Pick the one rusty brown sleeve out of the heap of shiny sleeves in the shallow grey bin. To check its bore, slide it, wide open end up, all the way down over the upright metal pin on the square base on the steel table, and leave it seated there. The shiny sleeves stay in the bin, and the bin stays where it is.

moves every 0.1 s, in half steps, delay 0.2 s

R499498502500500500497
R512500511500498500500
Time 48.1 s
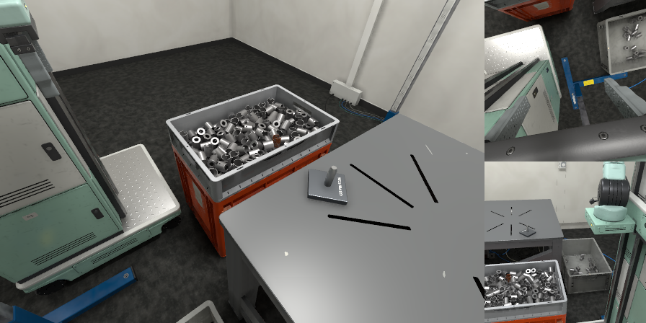C544 R411548349500600500558500419110e414404359

R533504522501494498494
R558508536503490499500
R574510545506486499495
R585512552506484499500
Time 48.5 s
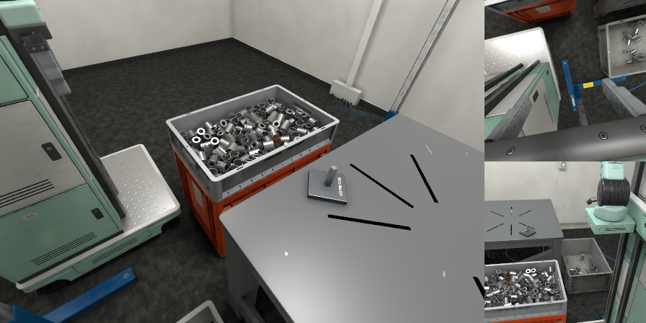C544 R416549352500600501561500420104e419405361

R590512556504484498495
R592512557504484498500
R590512556505484496496
R589512555505484496500
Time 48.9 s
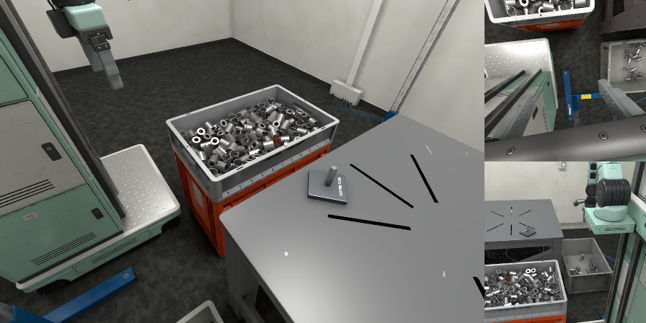C544 R434551363500600504569503428094e430407366

R590512556504484498496
R591512554506484499500
R591512554507484497495
R589512555505484496500
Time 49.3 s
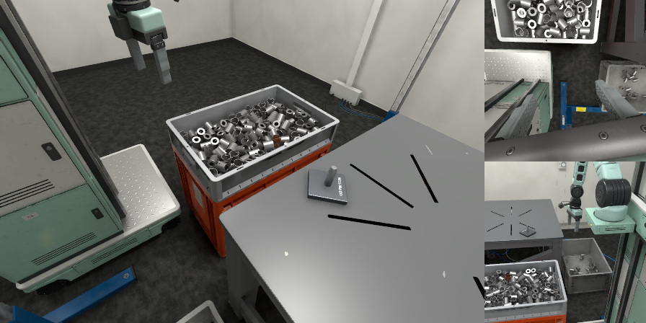C544 R453554375501600508577504437086e438411368

R590512556505482496496
R592512557505482496500
R591512554504484498496
R590512556504484498500e537550498
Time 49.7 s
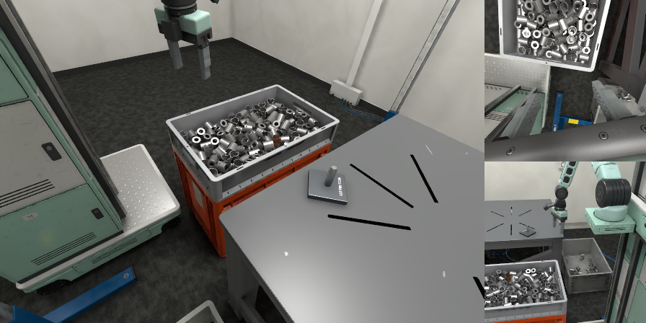C544 R473557386501599512585505447077e443418365

R589512555507484497496
R589510555507484497500
R590510556505484496495
R590512556504484498500
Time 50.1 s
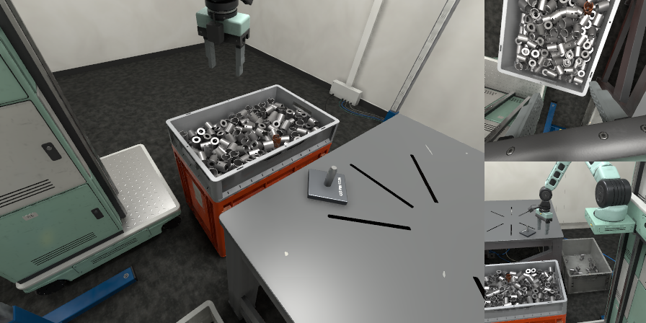C544 R492560398501599516590506458069e450429364

R589512555504484498495
R589512555505484496500e542564523
R590512556505484496497e542568528
R589512555505484496500e541570532
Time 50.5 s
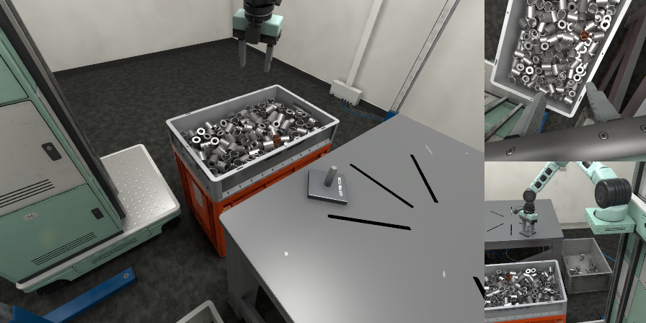C544 R511563410500598519595506469059e460441368

R587510554504484498497
R577510547504486498500
R563508540504488498500
R538504523
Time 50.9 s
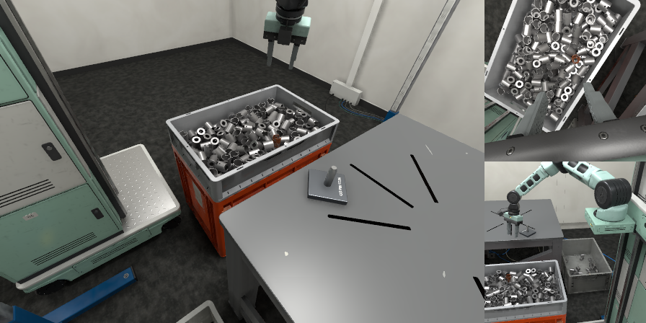C544 R530566421498597523598506481053e469456376

R517500511
R502496501499500497500
R498496499
hold
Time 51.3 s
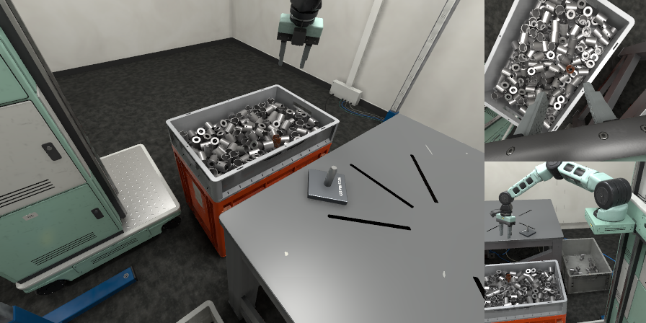C544 R537567426498597524599506485053e473463383

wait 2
R496496499
hold
R497496501
hold
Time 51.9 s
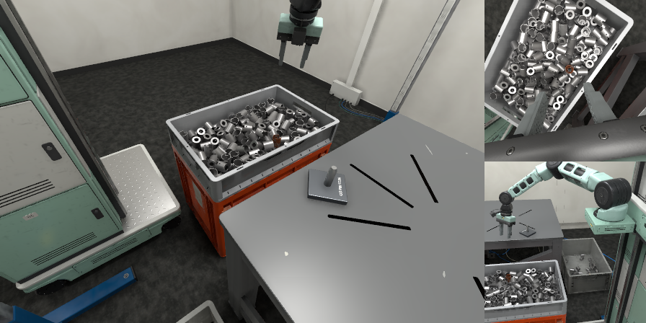C544 R537567426498597524599505485053e473463382

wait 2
R497502501e499510497
R497512501e499520497
R497524501e499530497
R499532502e502536501
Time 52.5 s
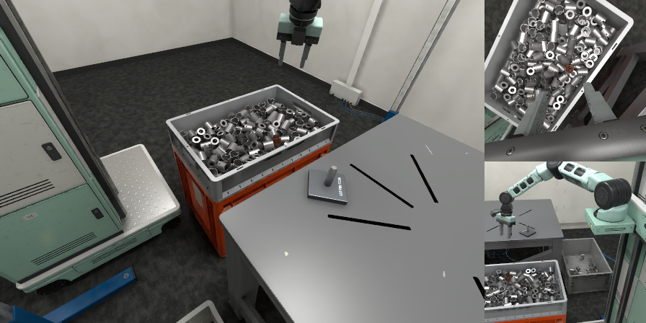C544 R537568425498597524599505485053e473463382

R498544499e501544503
R497552501e501552503
R497548501e502550501
R497544501e502548501
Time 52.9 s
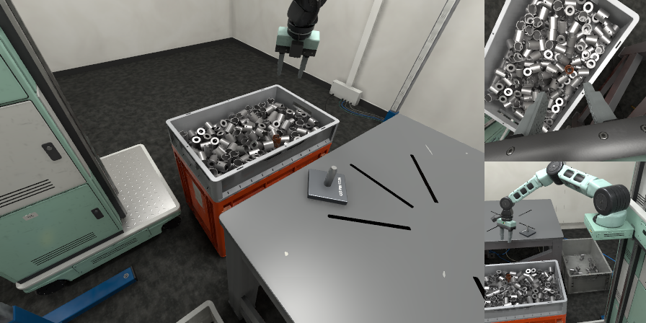C544 R537576425498597524599505485053e473471382

R497542501e500546500
R497544501e500548500
R498544499e500546500
R498540499e500544500
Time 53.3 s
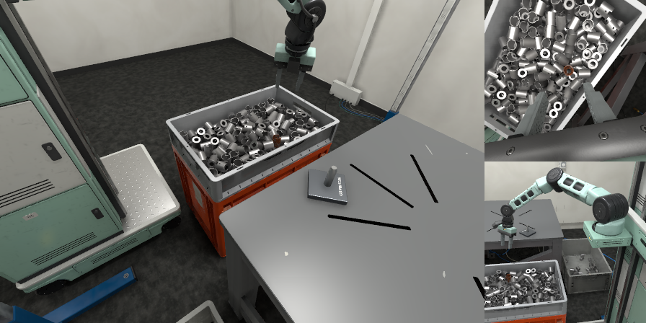C544 R537587426498597524599505485053e473481382

R499538502e500544500
R499544502e500548500
R497542501e502544501
R497536501e500538500
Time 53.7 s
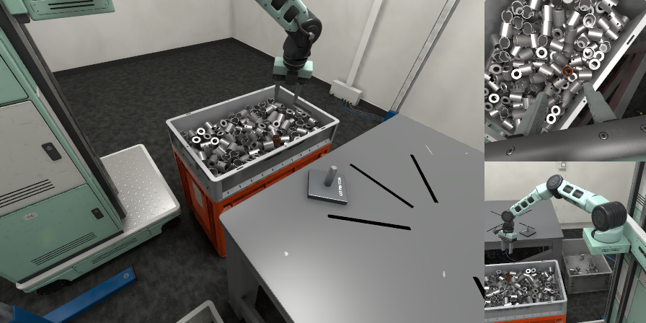C544 R537596426498597524599505485053e473491382

R497538501e500540500
R498536499e500540500
R498538499e500542500
R499542502e500546500
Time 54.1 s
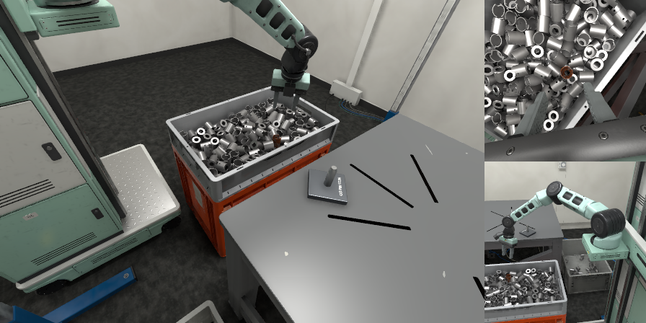C544 R537605426498597524599505485053e473500382

R499540502e500544500
R498538499e500542500
R497540501e500542500
R497536501e500540500
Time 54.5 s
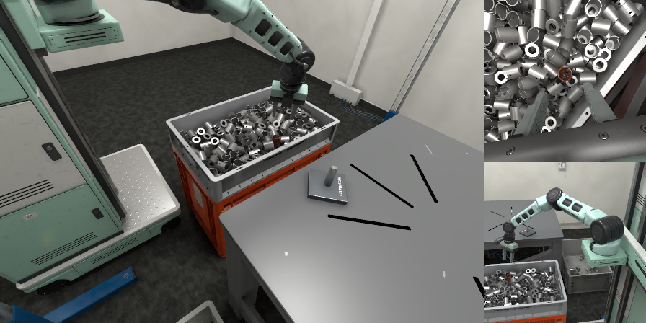C544 R537614426498597524599505485053e473509382

R499526502e498534499
R500514500
hold
hold
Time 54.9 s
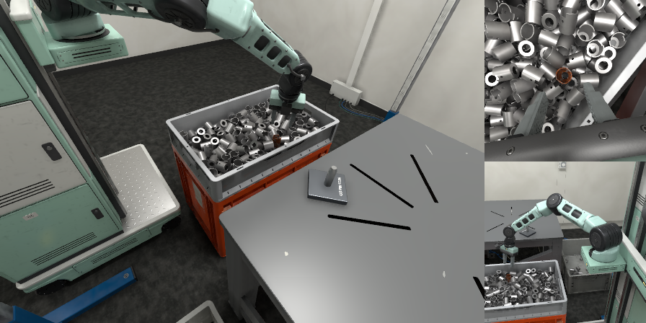C544 R537621426498597524599505485053e473517382

R497502501
hold
hold
R497510505500508500496
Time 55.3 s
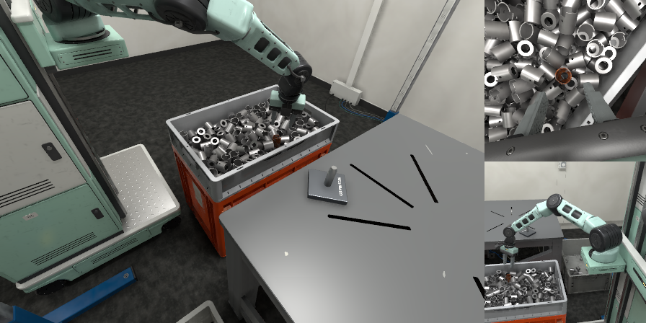C544 R537622426498597524599505485053e473518382

R494524508498516499491
R491538511498524499500
R492544512499528497490
R494550513499524497500
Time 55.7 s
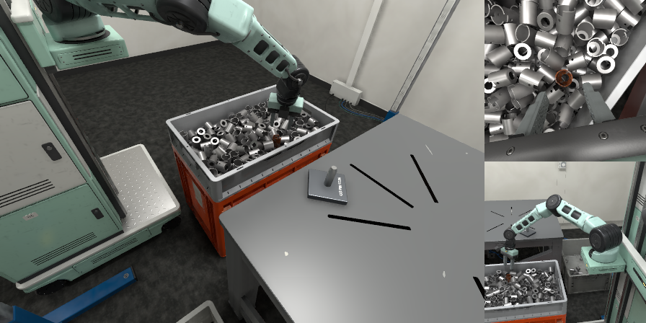C544 R537625427500597523597505478044e473518383

R496550514498518499500
R497546512498510499500
R499540512
R500530507
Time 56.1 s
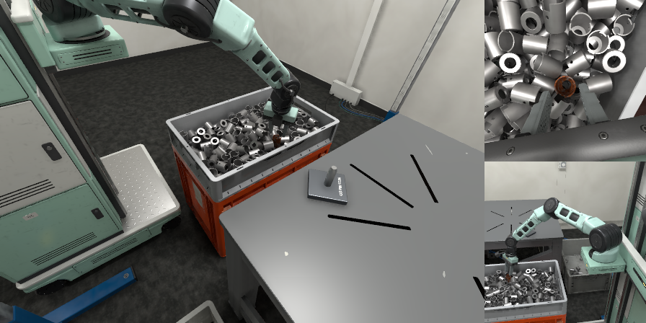C544 R536636429505597522593504462041e475522386

R499524504
hold
R499502502
hold
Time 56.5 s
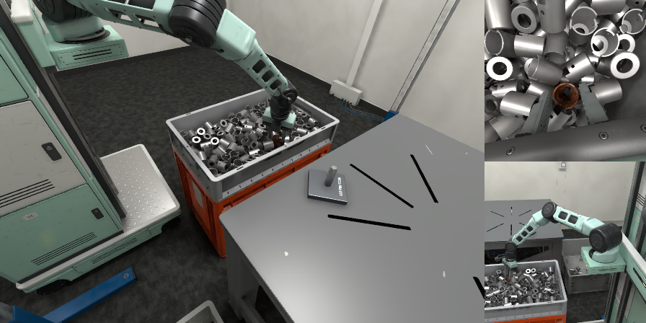C544 R536643431505597522592504462041e476527389

hold
hold
R500498500500500500460
hold
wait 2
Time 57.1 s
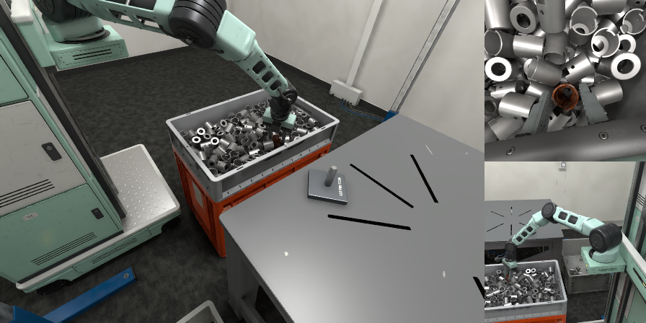C544 R536643431505597522592504462041e476528389

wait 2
R497494501
R501476498
R505454496e496472488
R508436496e492462483
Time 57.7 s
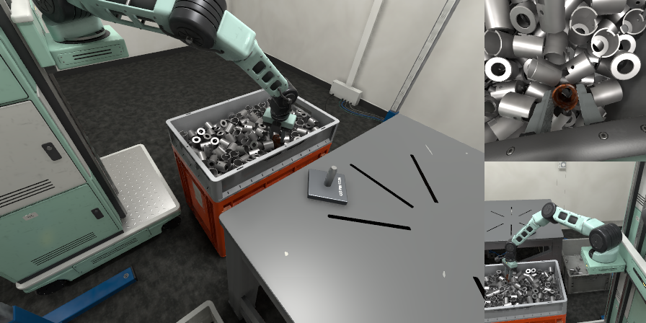C544 R536643431505597522592504462034e476528389

R507428497
R504424498
R501430498
R498454499
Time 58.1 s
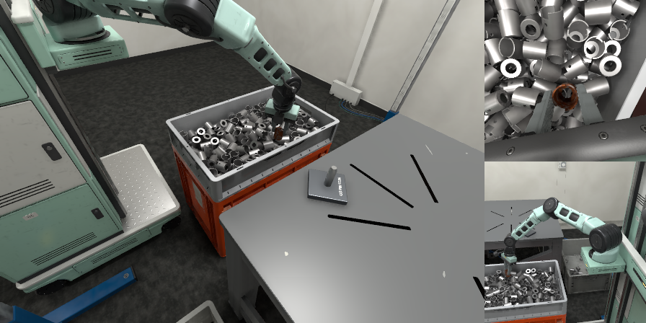C544 R537631430506597522592503462034e475520387

hold
hold
hold
R501470491501508498500
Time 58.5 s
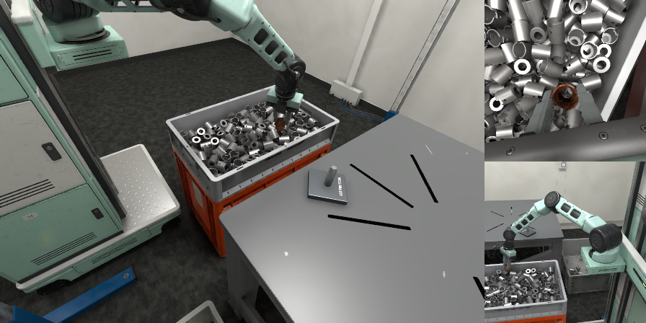C544 R538622430505597522592504462034e474513386

R505442482501516498500
R507416471499524497500
R505406467499528497500
R507394461501532496500e466422479
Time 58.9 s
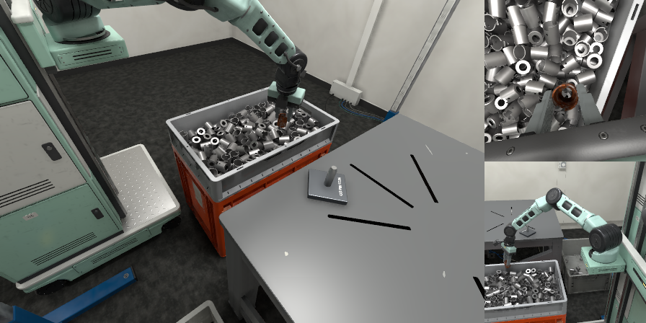C544 R539615427508597522589503455034e473508384

R507396457502532497500
R510400449502534497500
R511408440502536497500
R514420430501538496500
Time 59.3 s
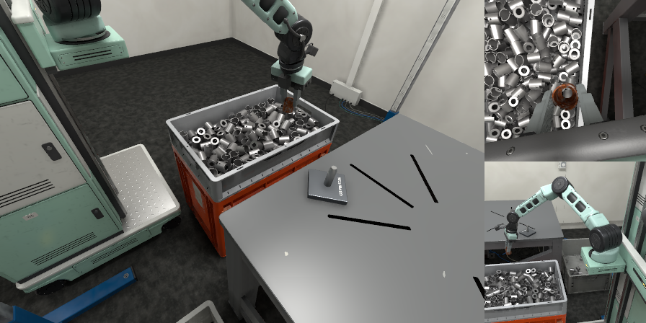C544 R541593418515597520576501435034e466492380

R516432419501538496500
R516448412501538496500
R516462400501538496500e478490476
R518476394501538496500
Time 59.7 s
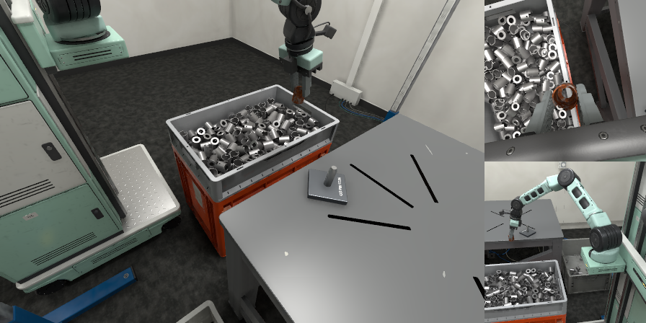C544 R544578403523596515556500417034e458480378

R518488391502536497500
R519496390501536496500
R520500388501536496500
R520502388501536496500
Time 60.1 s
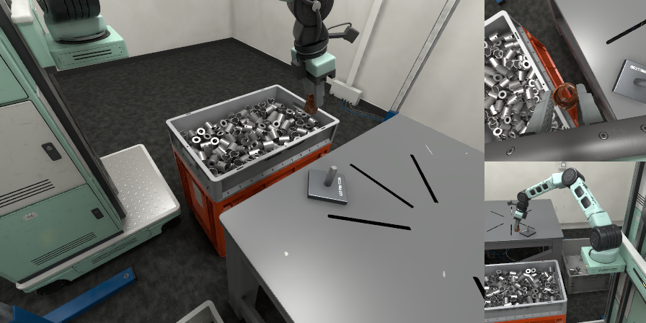C544 R548574380529595509531500405034e455480373

R518502387501534496500
R518504391499534497500e509544482
R518502399499532497500e509550482
R512502417499526497500
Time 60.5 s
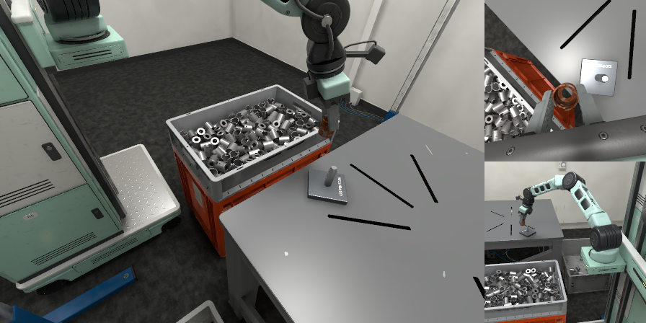C544 R553575356532595502505500400034e455486369

R509500436499520497500
R505498467499512497500
hold
R497496501498500499500
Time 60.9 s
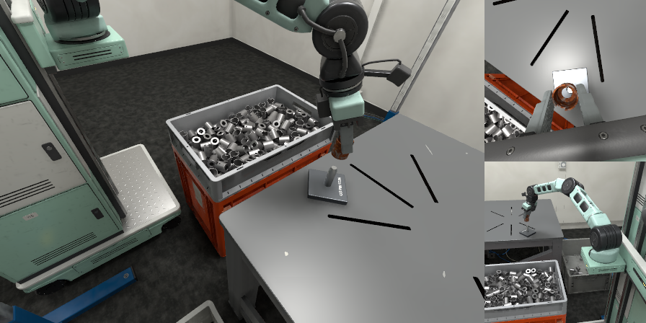C544 R556576340534594496488501401034e457495366

R499496502
hold
R499496502
hold
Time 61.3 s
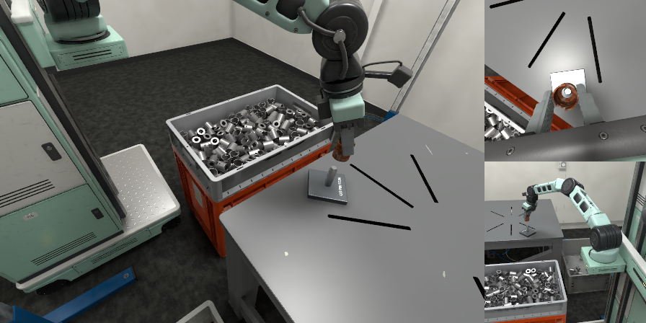C544 R556576340534594496487500401034e457496366

R499496502
hold
R499496502
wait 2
R496514502
R493532503
R492540502
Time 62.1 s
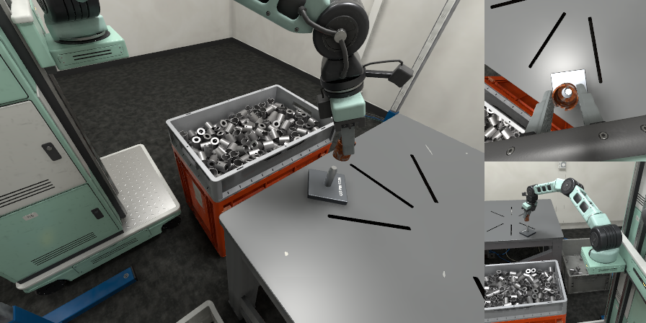C544 R556576340534594496487500401034e458496366

R493534500
R496528499
R497524501
R499524502
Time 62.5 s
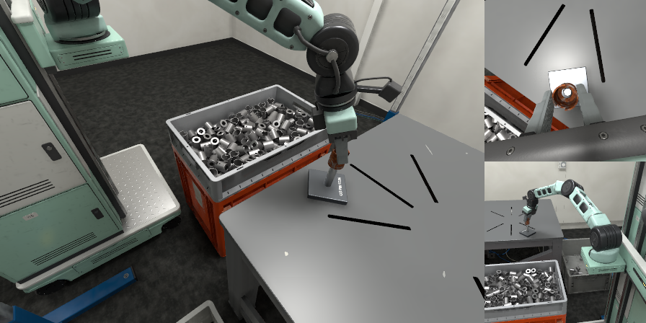C544 R555583340534594496487500401034e458498365

R499528502
R499532502
R499534502
R497534501
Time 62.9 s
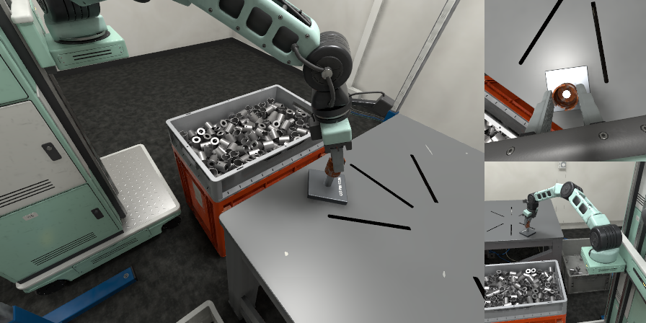C544 R555590340534594496487500401034e459502365

R497534501501500498500
R497524501
R499514502
R499504502
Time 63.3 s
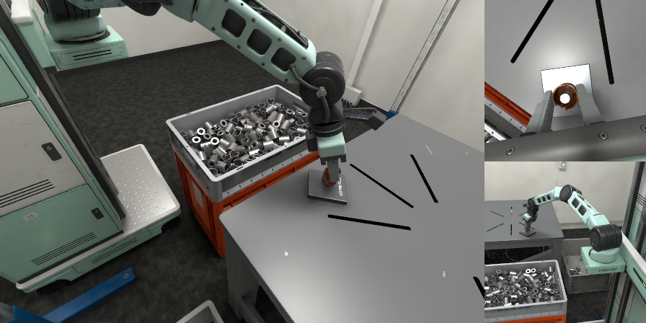C544 R555597340534594496487500401034e460507365

hold
hold
R497498501
hold
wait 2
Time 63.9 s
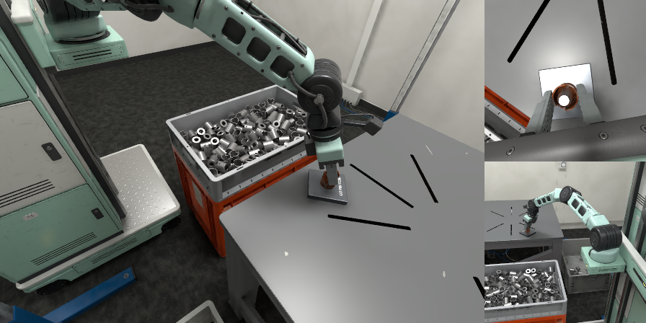C544 R555599340535594496487500401034e460508365

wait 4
R499498502500500500514
hold
hold
hold
R498496499
hold
R497490501500500500537
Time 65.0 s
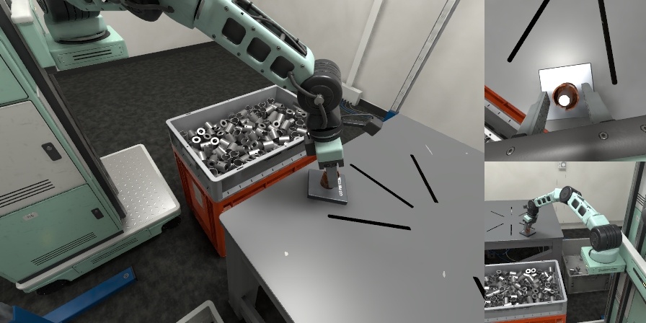C544 R555600340534594496487500401048e461508365

R493472503
R486446503
R482422502
R479408503
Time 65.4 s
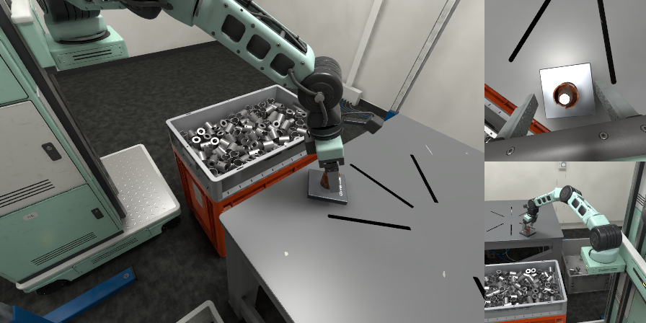C544 R555597341534594496487500401085e460506365

R481412504
R482428502
R489460502
hold
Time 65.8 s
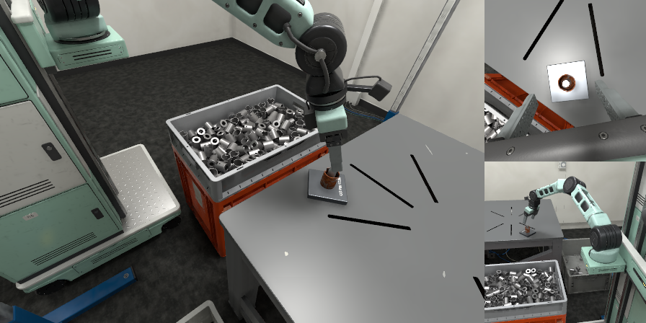C544 R551580341535594496487500401085e455492365

R497498501
hold
hold
hold
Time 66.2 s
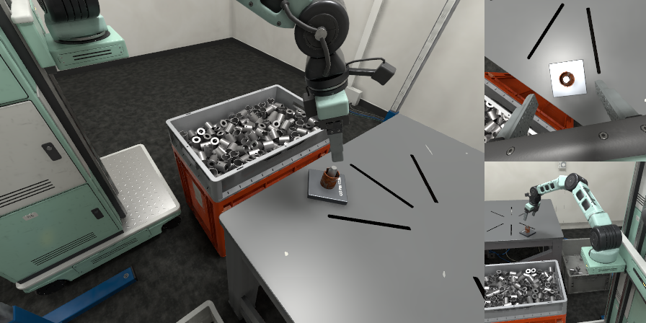C544 R550575341534594496487501401085e453488365

hold
R497498501
hold
hold
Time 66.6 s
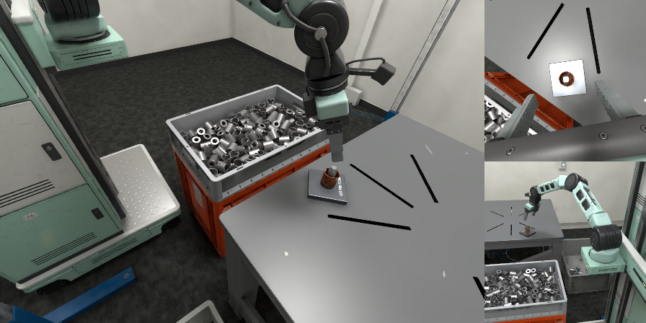C544 R550575341534594496487501401085e453488365

hold
hold
hold
hold
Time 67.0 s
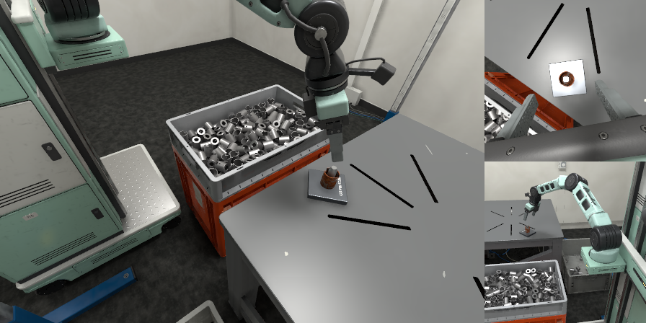C544 R550575341534594496487501401085e453488365

done
